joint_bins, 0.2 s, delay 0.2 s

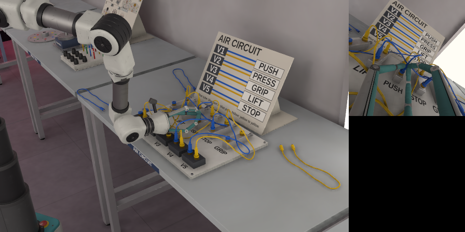R joints 19 84 -93 102 128 79 63, 348 -710 68, 84 -52 -15, -51 -86 5, 4, tips 0 -11 197, 7 4 198, 0 6 197. Torso joints 520. Base. Camera -1042 -1351 902, 78 41 -48, 43 -90 -7

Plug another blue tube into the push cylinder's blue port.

128 128 128 128 128 128 128 0 128 123 130 135 132 131 120 133 131 128 128 128 128
